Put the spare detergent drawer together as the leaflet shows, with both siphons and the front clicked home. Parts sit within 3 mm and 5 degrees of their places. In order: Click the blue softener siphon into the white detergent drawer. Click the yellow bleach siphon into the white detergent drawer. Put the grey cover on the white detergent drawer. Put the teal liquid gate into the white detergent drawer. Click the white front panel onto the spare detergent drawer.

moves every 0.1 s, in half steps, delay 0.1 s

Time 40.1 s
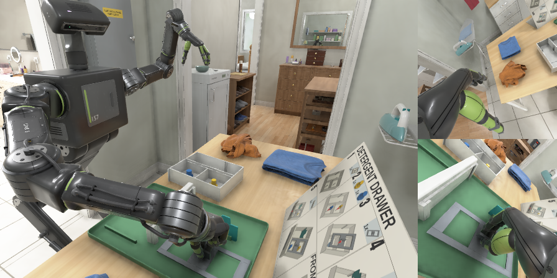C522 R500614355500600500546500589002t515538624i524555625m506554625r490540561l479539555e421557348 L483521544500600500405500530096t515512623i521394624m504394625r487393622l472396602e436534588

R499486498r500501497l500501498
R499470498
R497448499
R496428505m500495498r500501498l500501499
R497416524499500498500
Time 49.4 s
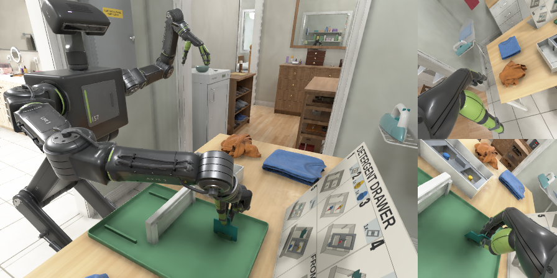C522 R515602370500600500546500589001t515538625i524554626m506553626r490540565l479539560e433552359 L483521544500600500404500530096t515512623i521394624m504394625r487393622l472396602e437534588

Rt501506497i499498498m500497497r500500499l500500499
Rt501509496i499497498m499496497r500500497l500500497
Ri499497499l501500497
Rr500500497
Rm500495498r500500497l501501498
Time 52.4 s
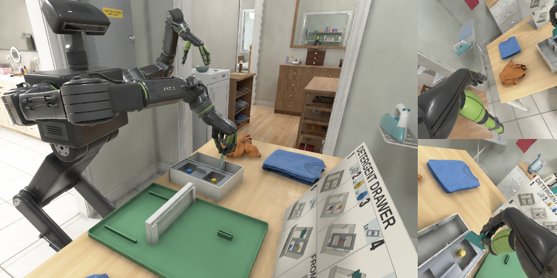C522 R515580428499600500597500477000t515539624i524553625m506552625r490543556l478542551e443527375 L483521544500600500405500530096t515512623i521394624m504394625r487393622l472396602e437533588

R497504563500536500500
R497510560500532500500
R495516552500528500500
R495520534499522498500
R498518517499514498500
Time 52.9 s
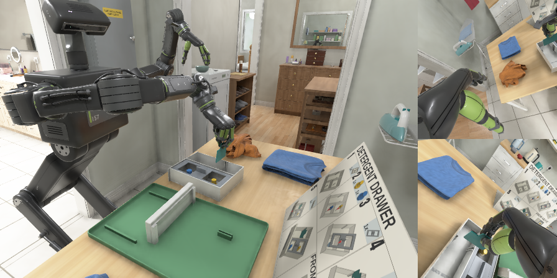C522 R515583444499600500586500448000t515539624i524553625m506552625r490543556l478542551e451529393 L483521544500600500404500530096t515512623i521394624m504394625r487393622l472396602e437533588

R497510504t500507498
hold
hold
hold
hold
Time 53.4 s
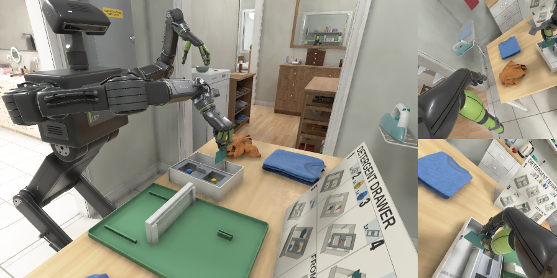C522 R515585445500600499583500445000t515539624i524553625m506552625r490543556l478542551e451530394 L483521544500600500405500530096t515512623i521394624m504394625r487393622l472396602e437533588

hold
R498498501
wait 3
R499498498500498496500
R499500498498494492500
R496502497496492493500
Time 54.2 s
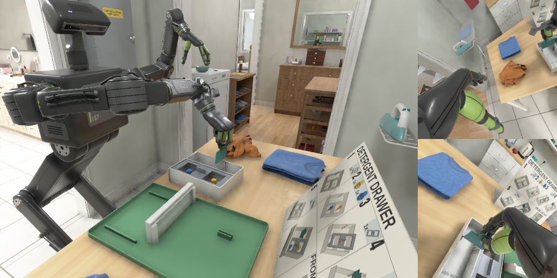C522 R515585445502600499584498446000t515539624i524553625m506552625r490543556l478542551e451530394 L483521544500600500404500530096t515512623i521394624m504394625r487393622l472396602e437533588

R496502497496492493500
R497504499
R497508499
R497512499
R499514498
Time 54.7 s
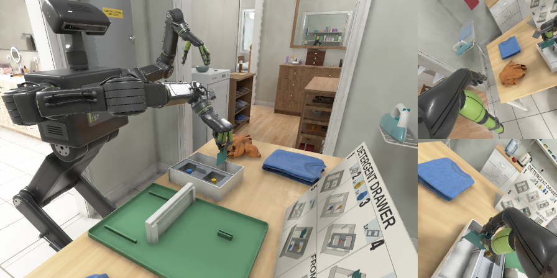C522 R515588445506600497586494450000t515539624i524553625m506552625r490543556l478542551e451531393 L483521544500600500405500530096t515512623i521394624m504394625r487393622l472396602e437533588

R497514499
R497514499
R497522499
R498532496
R498536496
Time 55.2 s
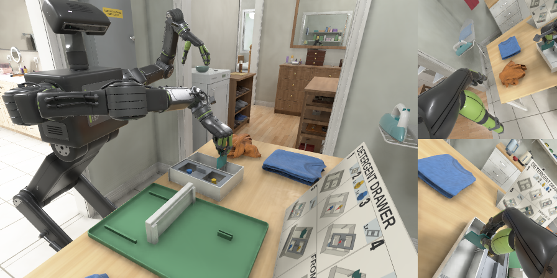C522 R515593445506600497586494450000t515539624i524553625m506552625r490543556l478542551e451535393 L483521544500600500404500530096t515512623i521394624m504394625r487393622l472396602e437533588

R496536497
R496528500
R497518499
R499512498
R497510499
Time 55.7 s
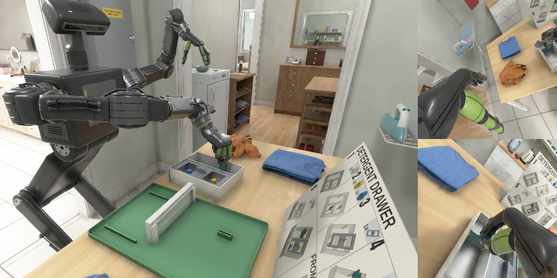C522 R515601445506600497586494450000t515539624i524553625m506552625r490543556l478542551e452539393 L483521544500600500405500530096t515512623i521394624m504394625r487393622l472396602e437533588

hold
hold
R497500499
R499496498
hold
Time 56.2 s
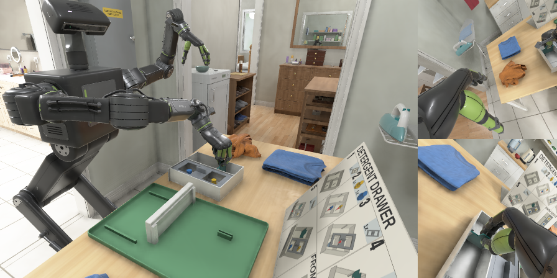C522 R515602445506600497586494450000t515539624i524553625m506552625r490543556l478542551e452540393 L483521544500600500404500530096t515512623i521394624m504394625r487393622l472396602e437533588

hold
hold
R497496499t500505498i499498499m500497498
Rt500502500i500499500m500499500
R497494499t500499500i500501500m500501500
R497490499t500497500i500503500m500503500
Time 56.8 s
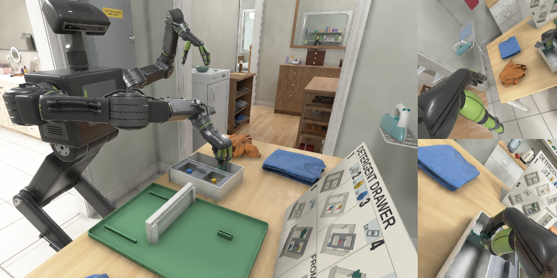C522 R515602445506600497586494450000t515538624i524554625m507553626r490543556l478542551e452539393 L483521544500600500405500530096t515512623i521394624m504394625r487393622l472396602e437533588

R497480499t500495500i500505500m500505500
R495468494t500499500i500502500m500504500r500499502l500499501
R483460475t500491500i500510500m500511500e491474471
R469460453500498500500t500486500i500515500m500516500r500498506l501498505e483470446
R456468428501498502500i500514500r500499504l501499504e471468423
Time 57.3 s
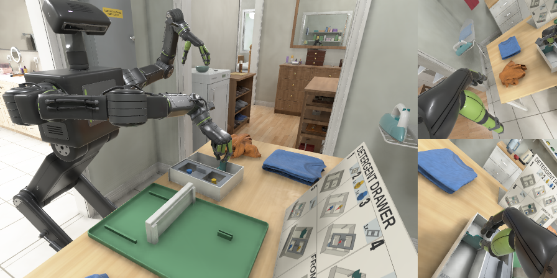C522 R513595442506600497586493450016t515531624i524562625m507562625r490542558l478541552e450534387 L483521544500600500404500530096t515512623i521394624m504394625r487393622l472396602e436533588

R444480410502498504500r500497504l501499506
R438482404502498504500i500503500r500498503
R438486404502498504500r500499503l500499504
R439490405500498504500l500500502e438488411
R438492404501498506500r500500502l500500501e428488414
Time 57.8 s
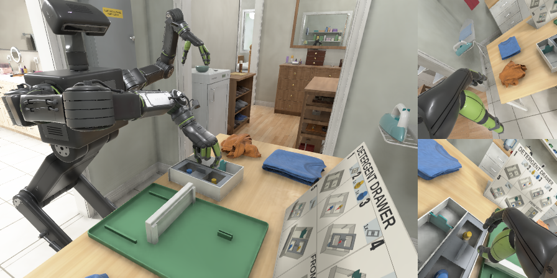C522 R498590418504600499588496452038t515520624i524573625m507573626r490539564l479539559e435530361 L483521544500600500405500530096t515512623i521394624m504394625r487393622l472396602e437534588

R438494404r500501501e421496417
R439498405502498504500r500501501e416506424
R445500411502498504500e413504433
R450504422
R463508442499500503500
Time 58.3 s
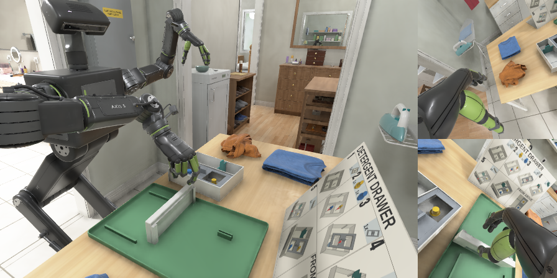C522 R482590393501600500588499453038t515520624i524573625m507573626r490540566l479539560e412531341 L483521544500600500405500530096t515512623i521394624m504394625r487393622l472396602e437534588

R474510464499500503500
R486508482
hold
hold
hold
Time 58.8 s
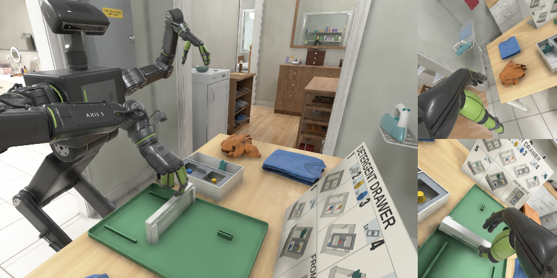C522 R477591387500600500588500453038t515520624i524573625m507573626r490540566l479539560e406532339 L483521544500600500404500530096t515512623i521394624m504394625r487393622l472396602e437534588

R501514497
R501530497500498500500
R500538496
R498538496
R497528499
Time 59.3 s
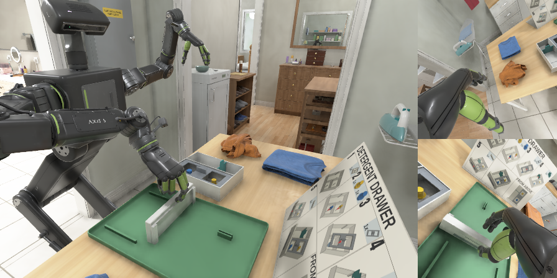C522 R477598386499600500589501454038t515520624i524573625m507573626r490540566l479539560e407536339 L483521544500600500404500530096t515512623i521394624m504394625r487393622l472396602e437534588

R497516499
hold
R499500498
hold
Rt500505500i500495500m500494500
hold
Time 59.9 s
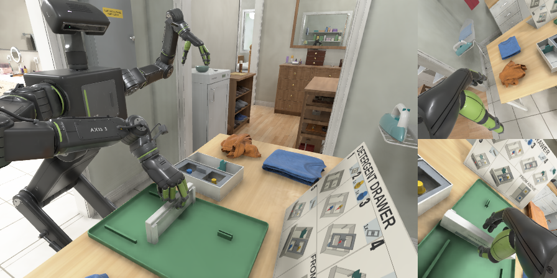C522 R477601386499600500589500454038t515520624i524573625m507573626r490540566l479539560e408537339 L483521544500600500405500530096t515512623i521394624m504394625r487393622l472396602e437534588

Ri500495500m500494500
Rt500504500i500495500m500494500
Rt500504500i500495500m500494500
Rt500504500i500495500m500494499
Rt500504500i500495500m500494499
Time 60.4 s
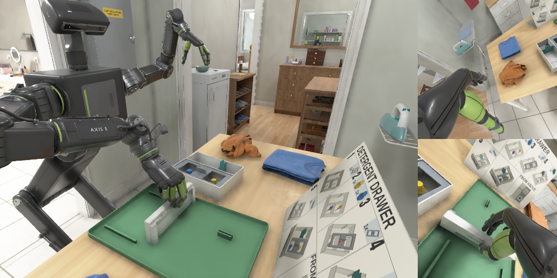C522 R477601386499600500589500454021t515527624i524564625m507563626r490540566l479539560e408537339 L483521544500600500405500530096t515512623i521394624m504394625r487393622l472396602e437534588

Rt500499500i500495500m500499500
Ri500495500
Rt500505499i500499499m499498499
Rt501511498i499498499m499495498r500500498l500500498
Rt501512497r500500497l501500497
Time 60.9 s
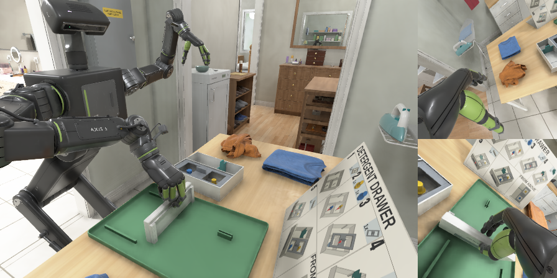C522 R477601386499600500589500454017t515528624i524561625m506561625r490540565l478539559e408537339 L483521544500600500404500530096t515512623i521394624m504394625r487393622l472396602e437534588

Rt501510498i499497499m500495498
R497494499i499496499r500500497l501501497
R497482499t501508498m500494498r500500497
R498464501i500497499m500496498l500500498e498480501
R498444505i500496499m500495498r500500497l500500498e500466504
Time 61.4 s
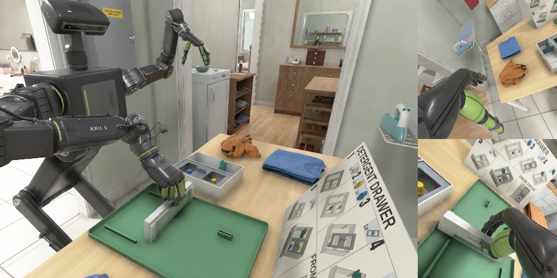C522 R477599386499600500589500454014t515531624i523560625m506560625r490540561l479540555e407535339 L483521544500600500404500530096t515512623i521394624m504394625r487393622l472396602e437533588

R500434525499502498500
R498438557r500501497l500501498
R498448582497502499500
R495462595496504500500
R495472599495504498500i499497499r499501499l500501499e583466572
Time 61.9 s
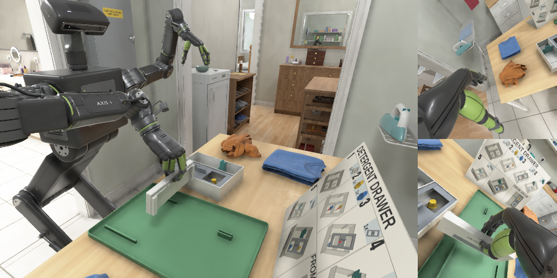C522 R477584400501600498588499452014t515530624i524560625m507560625r491541557l479541552e420527347 L483521544500600500404500530096t515512623i521394624m504394625r487393622l472396602e437534588

R495476599496504497500e579466583
R494478598497504499500
R495482599497504499500r500501499l500500499
R496486601496504497500
R496490601496504497500e551470611
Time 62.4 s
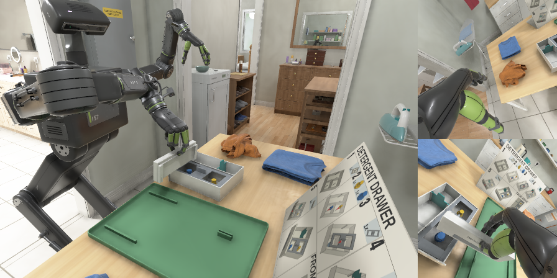C522 R477579428502600494586496449014t515530624i523560625m507560625r490542556l478542551e440520372 L483521544500600500404500530096t515512623i521394624m504394625r487393622l472396602e437533588

R495494599497504499500e537460614
R495498599497504499500e531476615
R494506593497504499500e531510603
R495514581497502499500e527526590
R496520558499502498500
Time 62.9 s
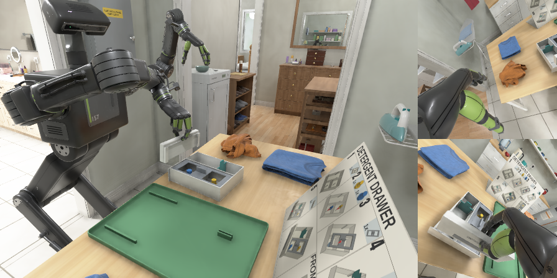C522 R477579455502600490584493446014t515530624i523560625m507560625r490542556l478542551e449518400 L483521545500600500404500530096t515512623i521394624m504394625r487393622l472396602e437533588

R499522532
R499518512
hold
R497500499
hold
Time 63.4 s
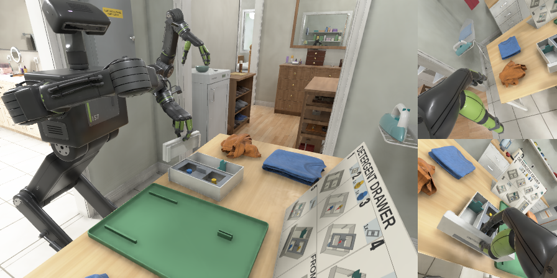C522 R477584461503599490583492445014t515530624i523560625m507560625r490542556l478542551e451521405 L483521544500600500405500530096t515512623i521394624m504394625r487393622l472396602e437533588

hold
R501506497495500498500
R502516495491500496500e506520515
R501518497493500495500e507528510
R501516497497500495500e506528508
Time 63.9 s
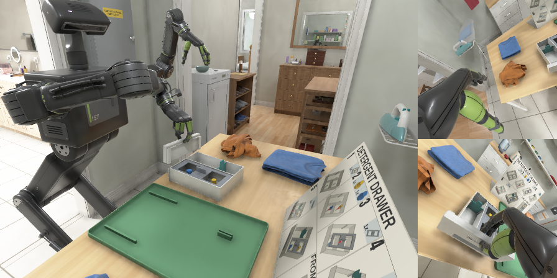C522 R477587461505599486583488446014t515530624i523560625m507560625r490542556l478542551e451524407 L483521544500600500404500530096t515512623i521394624m504394625r487393622l472396602e437533588

R503508494497500495500e505522504
R504502491495500494500e504518503
R498500488497500495500e503516496
R491500487e502514487
R490502485504500498500e502514486
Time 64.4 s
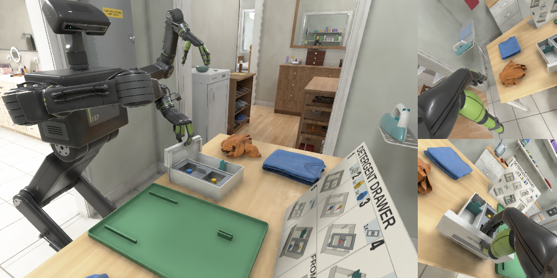C522 R478588459509598483583483446014t515531624i523560625m507560625r490542556l478542551e452529405 L483521544500600500404500530096t515512623i521394624m504394625r487393622l472396602e437533588

R494504488507500496500e501510484
R494508489511500499500e500510482
R495508491510500502500
R495504496507500501500
hold
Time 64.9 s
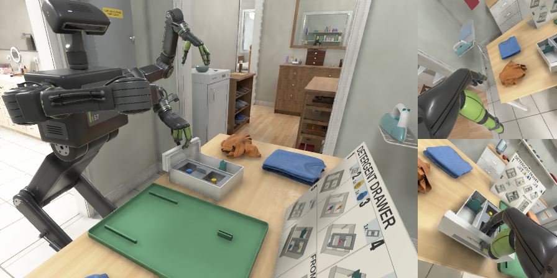C522 R477591457510599491582487445014t515531624i523560625m507560625r490542556l478542551e452532400 L483521544500600500405500530096t515512623i521394624m504394625r487393622l472396602e437533588

hold
R499506498
R499518498501500502500
R497526499e504530498
R497530499e504544503
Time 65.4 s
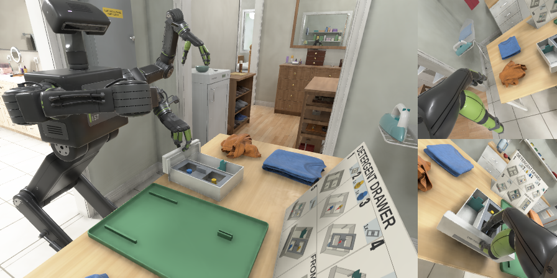C522 R477594457509599492583488445014t515531624i523560625m507560625r490542556l478542551e453535400 L483521544500600500404500530096t515512623i521394624m504394625r487393622l472396602e437533588

R497530499e503540501
R499528498e503536501
R499522498e500536500
R497520499e499534503
R497514499e499526503
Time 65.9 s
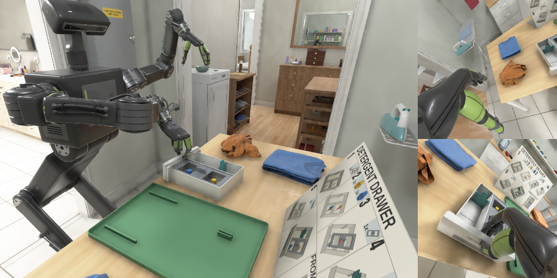C522 R477601457509599491582488445014t515530624i523559625m507560625r490542556l478542551e453545399 L483521544500600500404500530096t515512623i521394624m504394625r487393622l472396602e437533588

R497512499e499522503
R499512498501500502500e499518498
Re499512498
R497506499
R497500499e499514498
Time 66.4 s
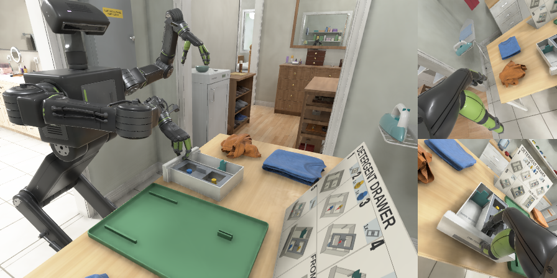C522 R477602457509599491582488445014t515530624i523559625m507560625r490542556l478542551e453548399 L483521544500600500405500530096t515512623i521394624m504394625r487393622l472396602e437533588

R499500498
R499500498
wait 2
Rt501506499i500498499m499497499
R499498498t500502500i500499500m500499500
R499496498t500499500i500501500m500501500
R499494498t500497500i500503500m500504500
